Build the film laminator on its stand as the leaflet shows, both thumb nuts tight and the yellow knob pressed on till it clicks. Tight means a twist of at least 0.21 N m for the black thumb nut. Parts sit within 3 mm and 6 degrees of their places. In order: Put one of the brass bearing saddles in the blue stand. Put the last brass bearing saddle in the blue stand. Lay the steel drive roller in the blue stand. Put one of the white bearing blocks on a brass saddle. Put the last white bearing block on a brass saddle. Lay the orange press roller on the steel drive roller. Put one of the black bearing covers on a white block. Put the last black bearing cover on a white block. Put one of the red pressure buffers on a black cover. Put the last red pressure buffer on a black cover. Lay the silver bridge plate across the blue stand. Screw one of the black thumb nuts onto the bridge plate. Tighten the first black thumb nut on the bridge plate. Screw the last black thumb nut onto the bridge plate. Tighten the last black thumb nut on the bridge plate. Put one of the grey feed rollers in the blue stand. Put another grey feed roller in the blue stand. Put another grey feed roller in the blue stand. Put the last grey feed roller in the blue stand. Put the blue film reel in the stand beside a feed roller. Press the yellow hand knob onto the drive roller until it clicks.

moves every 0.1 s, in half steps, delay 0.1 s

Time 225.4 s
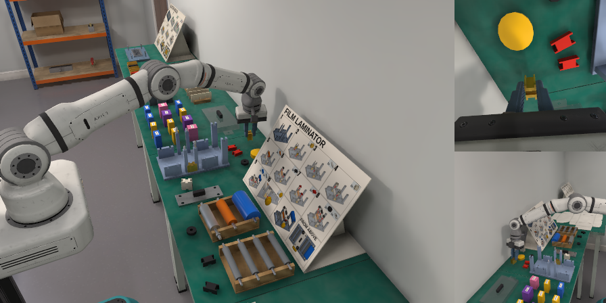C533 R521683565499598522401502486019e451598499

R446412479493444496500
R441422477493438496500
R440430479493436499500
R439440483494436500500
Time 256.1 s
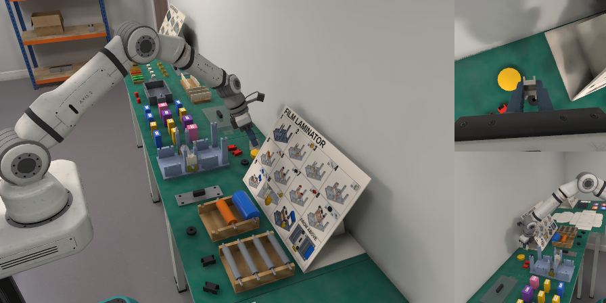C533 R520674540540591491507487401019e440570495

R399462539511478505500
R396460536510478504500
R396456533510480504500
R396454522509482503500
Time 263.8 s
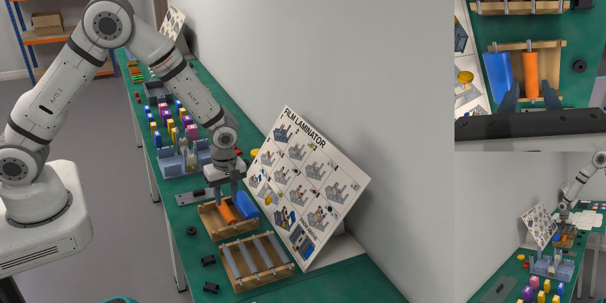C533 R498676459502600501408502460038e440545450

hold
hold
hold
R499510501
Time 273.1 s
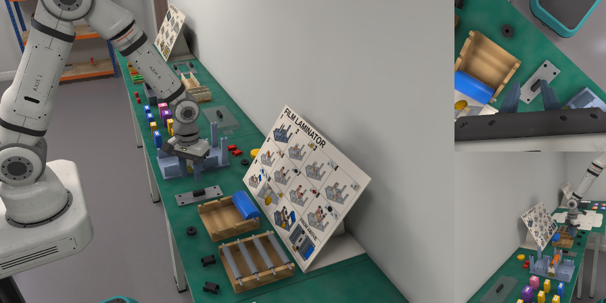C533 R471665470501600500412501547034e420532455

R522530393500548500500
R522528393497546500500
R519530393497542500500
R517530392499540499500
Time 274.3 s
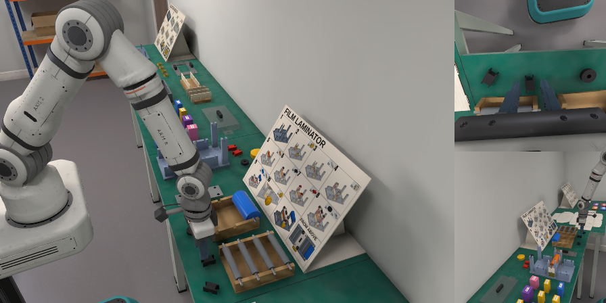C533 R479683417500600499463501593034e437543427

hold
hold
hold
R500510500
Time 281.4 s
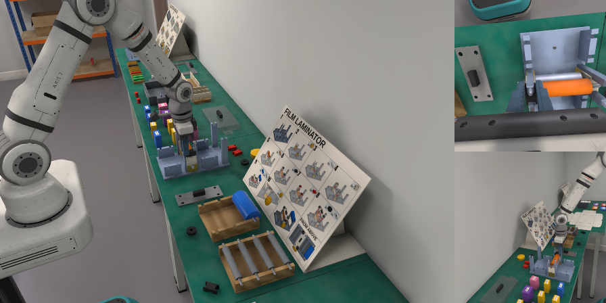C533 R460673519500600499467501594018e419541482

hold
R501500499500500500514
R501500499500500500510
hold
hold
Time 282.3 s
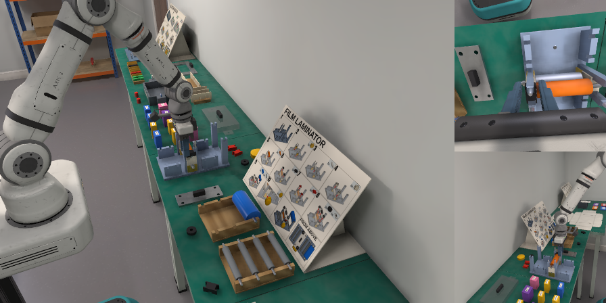C533 R460672519500600499467501594028e419541482

R500444497
R501450482500504500500
R506464459500508500506
R513480432500516500500
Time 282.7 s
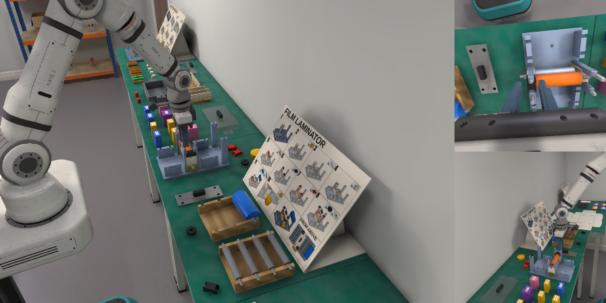C533 R460662518500600499468501595028e414536477

R516490408500522500500
R517498395500528500500
R517504389500532500500
R519512388499536501500
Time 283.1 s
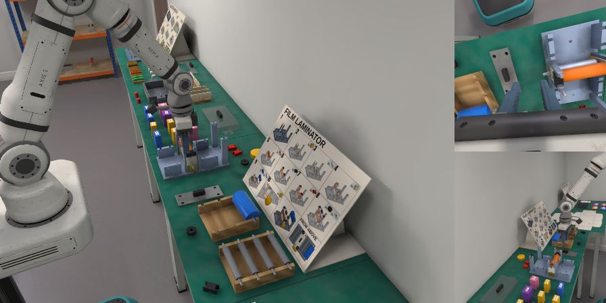C533 R463659501500600499481501598034e414532468

R519514388499536501500
R520518389500536500500
R520520392499536499500
R519524391497534500500
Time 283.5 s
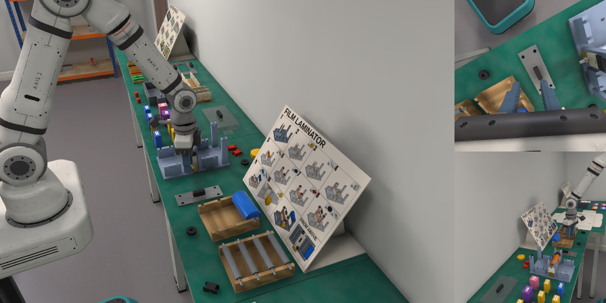C533 R467662479499600500506500600034e416530458

R517526389499528501500
R517526389500522500500
R517526389499516499500
R517526389
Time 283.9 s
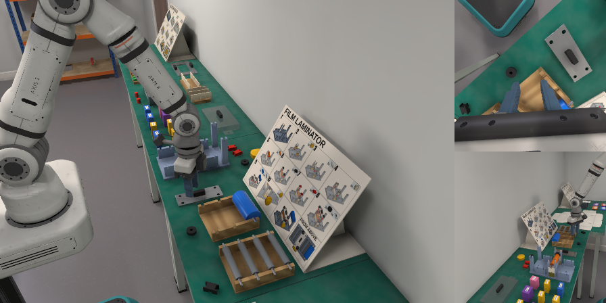C533 R471667457499600500527500596034e422532448

R519526391497504500500
R519524391
R519524391
R520524392
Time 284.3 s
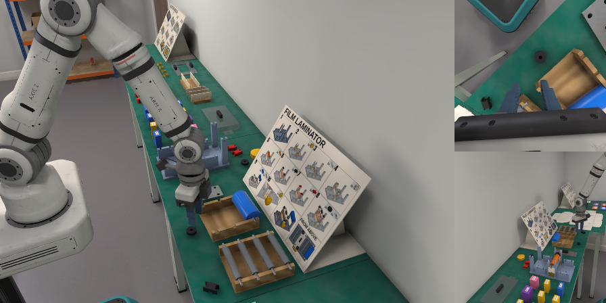C533 R474672435499600499531501595034e428535437

R520526392
R519526396
R516528402
R512528421
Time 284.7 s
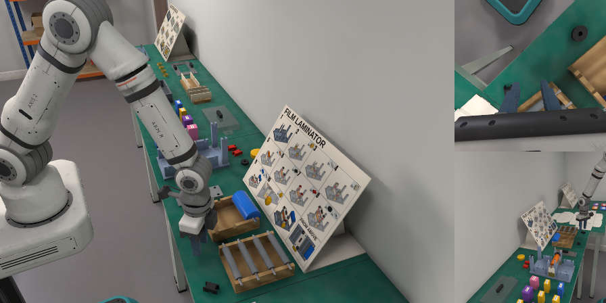C533 R478677413499600499531501595034e433540425

R509528442
R508524466
R502518483
R501510493
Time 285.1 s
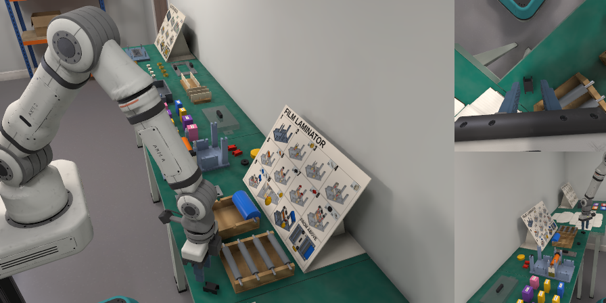C533 R481683400499600499531501595034e437545417

hold
hold
hold
R499510501
R497522500
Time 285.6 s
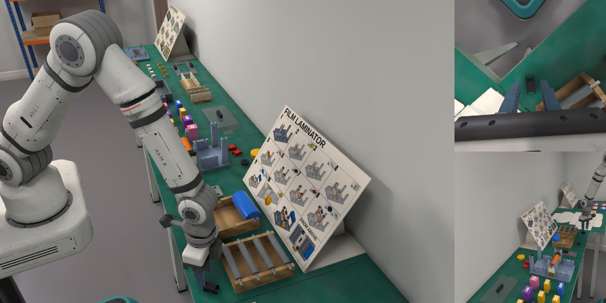C533 R481684400499600499531501595034e438546416

R497534500
R497534500
R499526501
R500518500
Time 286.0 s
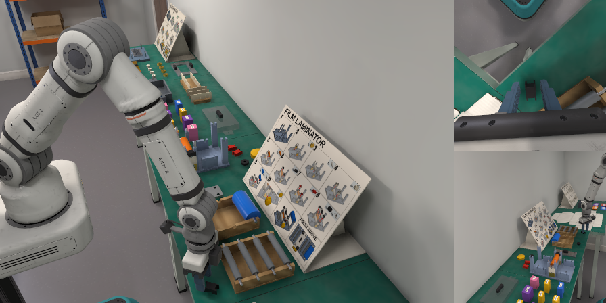C533 R480690400499600499531501595034e441550415

hold
hold
hold
R499500501500500500476
hold
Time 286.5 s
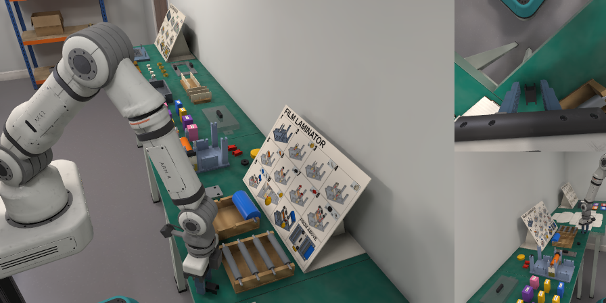C533 R480692400499600499531501595034e443551415

hold
hold
hold
hold
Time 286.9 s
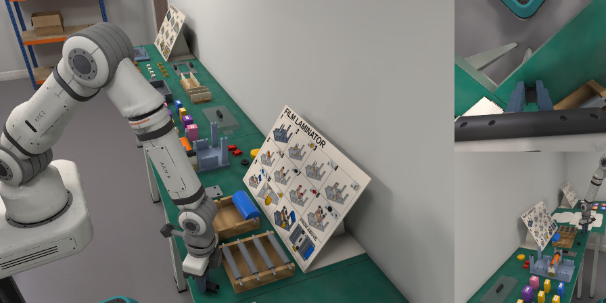C533 R480692400499600499531501595019e443551415

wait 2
R500484500
R499468504
R493456521
R487456546
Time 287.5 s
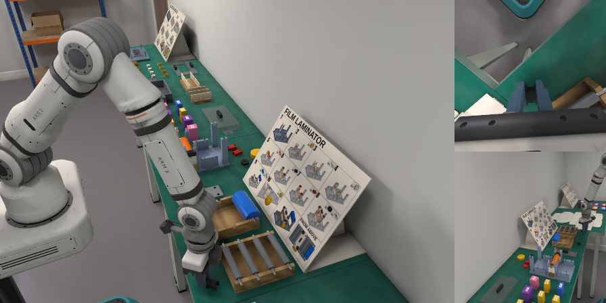C533 R480688400499600499531501595018e441549415

R482460574500492500500
R475464595500482500500
R471468605501474501500
R474470608503470500500
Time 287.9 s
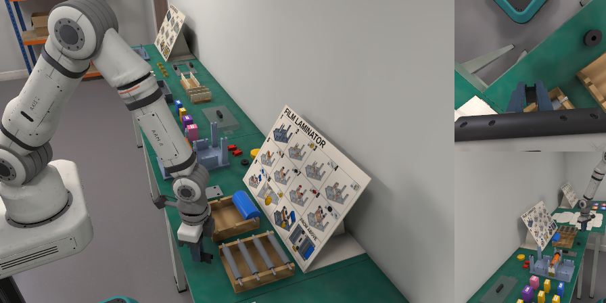C533 R476680416499600498523502597018e435542425

R476470609503466500500
R477470611500462500500
R477468614500462500500
R479468615501462501500
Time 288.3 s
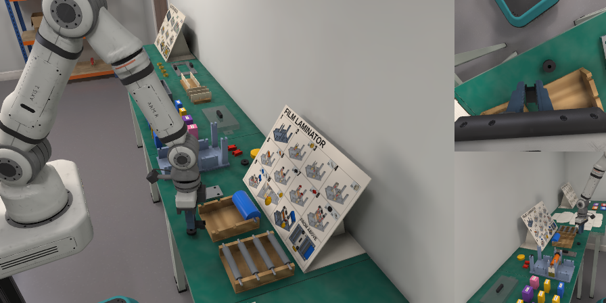C533 R471674438500600498499502600018e428535438

R480468614501464501500
R481470612501466501500
R483470614503470500500
R481470615503476500500
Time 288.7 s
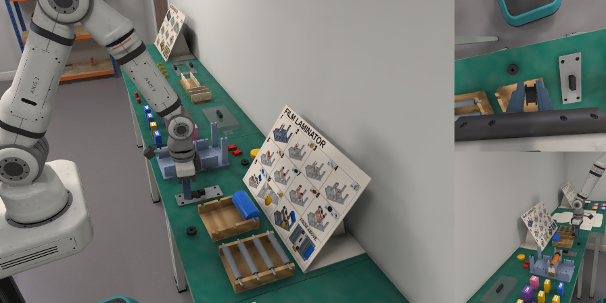C533 R467669458500600498477502597018e421531450

R481470615501486501500
R481472615
R483474614
R483476614
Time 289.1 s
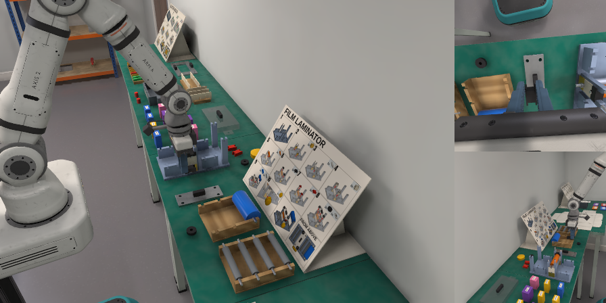C533 R463662483500600498467502594018e415530459

R481476615
R480478616
R479482618
R480484616
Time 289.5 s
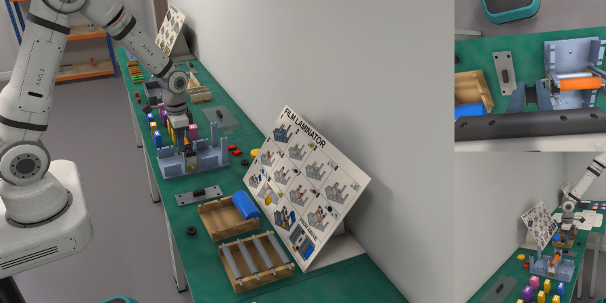C533 R459658504500600498467502594018e411531468

R480488616
R479490615
R478496612
R481500604
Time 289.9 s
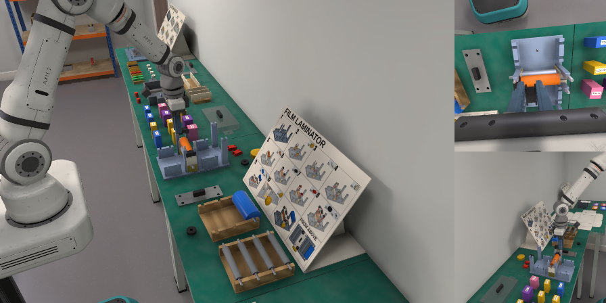C533 R454655530500600498467502594018e409534479

R482510585
R487514565
R491518541
R496516521
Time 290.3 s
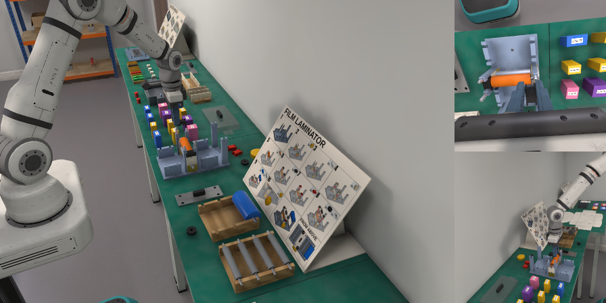C533 R450657546500600498467502594018e409540489

R499510507
hold
hold
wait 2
R500508500501498499500
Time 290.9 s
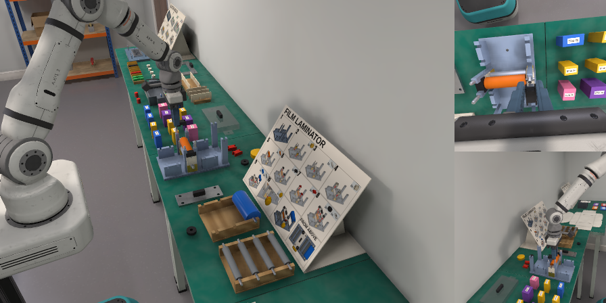C533 R450659548500600499467501594018e410542491

R499516499
R500524497
R500526497
R499524499
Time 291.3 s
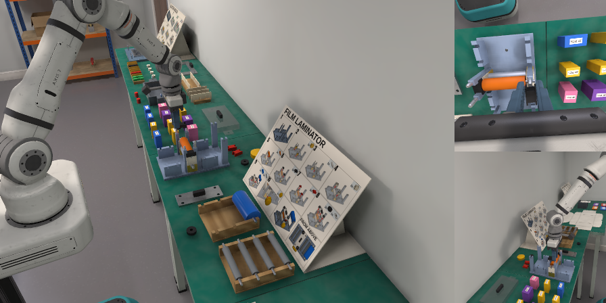C533 R450663548500600499466501594018e410542492

R500516500
R500508500
hold
hold
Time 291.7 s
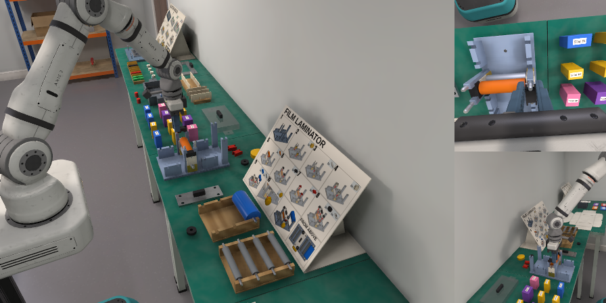C533 R450666548500600499466501594018e411544494

hold
R500502500
R499506501
R499516501497500500500
R500524500
R500528500500500500500
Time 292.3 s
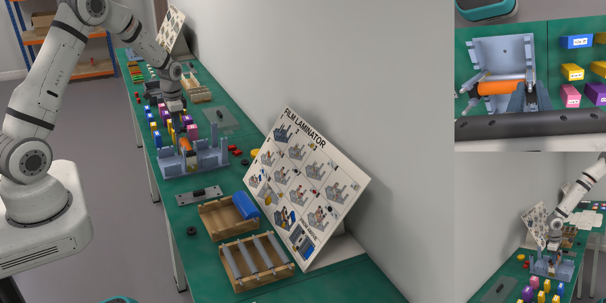C533 R450667548500600499466501594018e412545495

R500528500
R499522499
R499516499
R500506500
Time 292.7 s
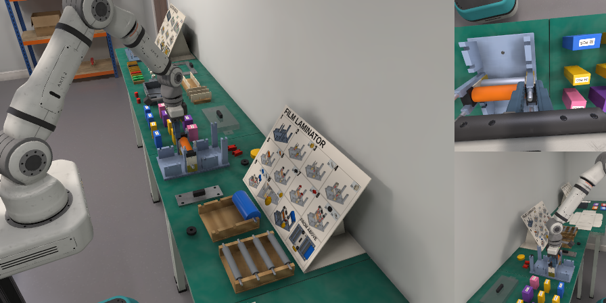C533 R450672548500600499466501594018e414548497

hold
hold
R500500500500500500515
R500500500500500500510
hold
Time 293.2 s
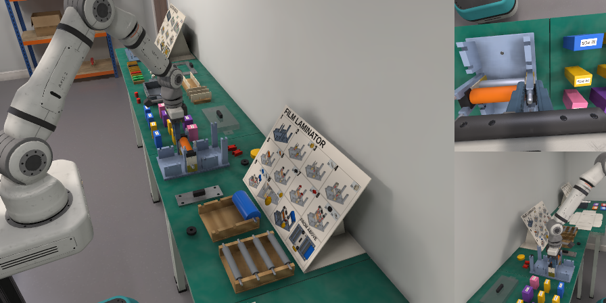C533 R450674548500600499466501594018e414548497

hold
R499498499
R500486500
R500470500
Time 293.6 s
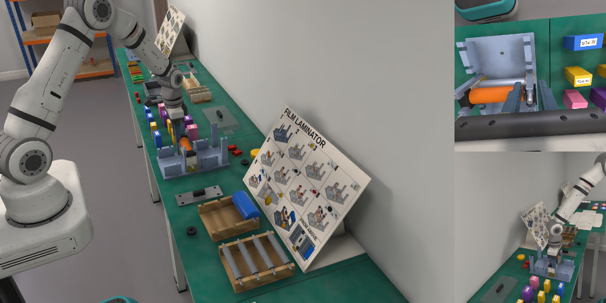C533 R450674548500600499466501594028e414548497

R500450500
R501438499
R514442500
R530458498500500500506
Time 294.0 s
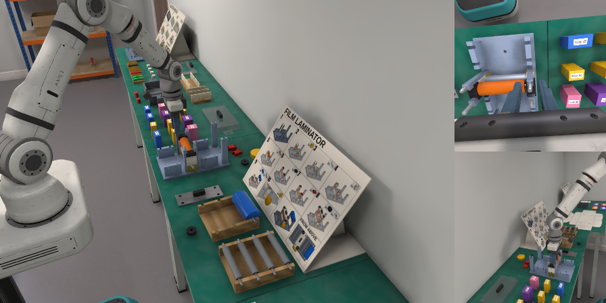C533 R450666548500600499466501594028e411544494

R556482496
R580500494
R599514489
R607518486500502500500
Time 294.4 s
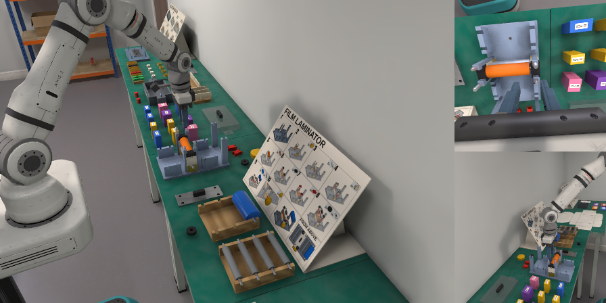C533 R460660547500600499466501594034e415545492

R609520488
R609522496
R605532515
R598540533500502500500
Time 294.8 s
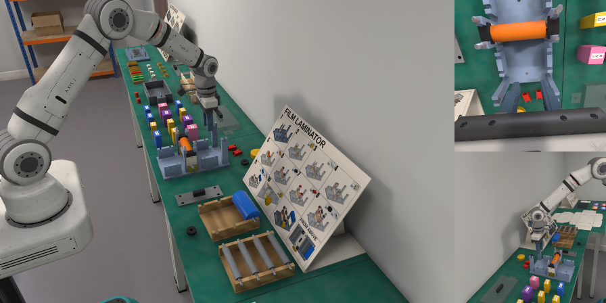C533 R479663545500600499467501594034e428554493

R577554546
R555564553
R531566543
R515560531
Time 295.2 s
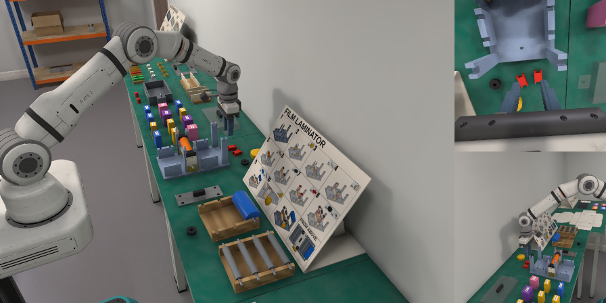C533 R499674554499600498468501595034e439573500

R505544515
R502528507
R500514503
hold
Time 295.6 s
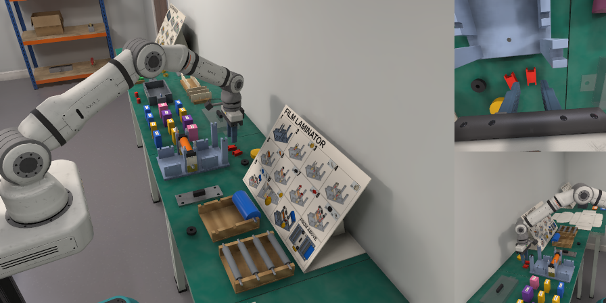C533 R501684558499600499467501595034e442583503

hold
hold
R499512499
R499526501
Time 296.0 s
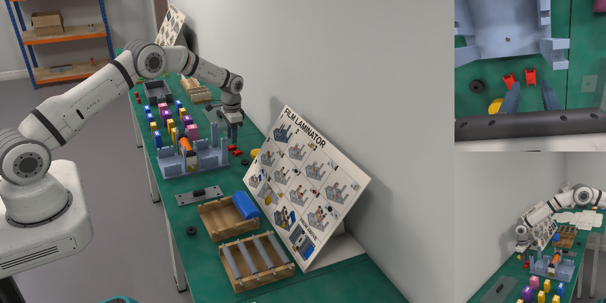C533 R501684558500600499467501595034e442583503

R499540501
R499542501
R499532499
R500520500
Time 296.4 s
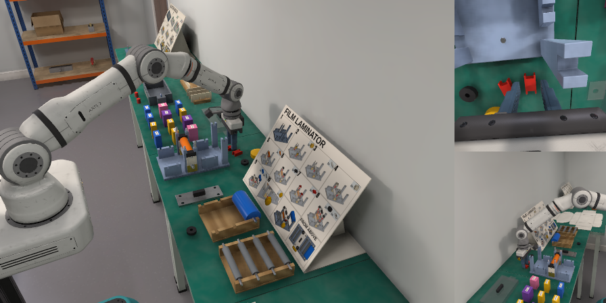C533 R501691558499600499467501595034e443588504

R500508500
hold
hold
R500498500500500500476
hold
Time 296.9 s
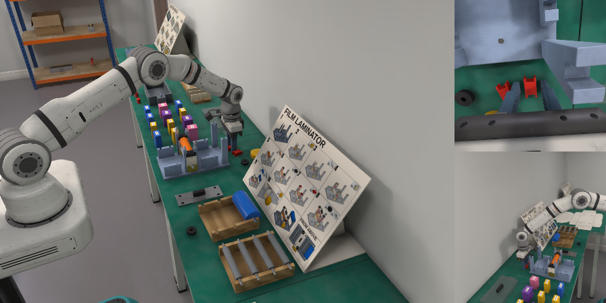C533 R501694558500600499467501595034e443589505

hold
hold
hold
hold
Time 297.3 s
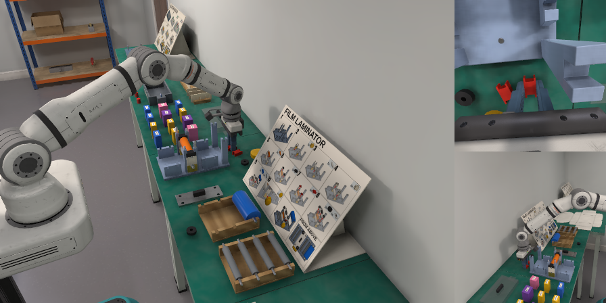C533 R501694558500600499467501595018e443589505

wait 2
R500486500
R499470499
R494446492
R487432479
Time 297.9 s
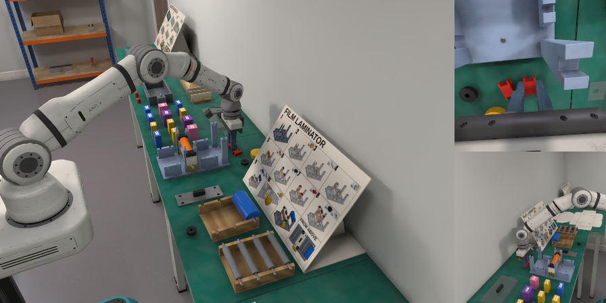C533 R501690558500600499467501595018e443587504

R478420465
R465418456
R450418457
R437422465
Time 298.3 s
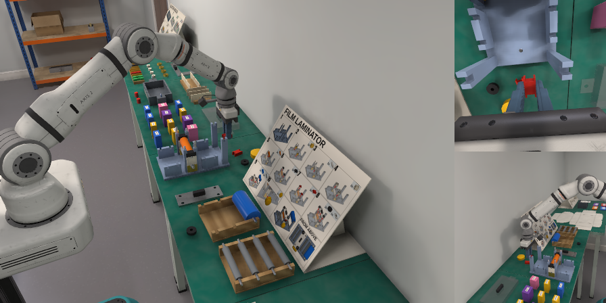C533 R495675551500600499468501595018e438571499

R423432479
R411444492499498501500
R402458504
R400466509
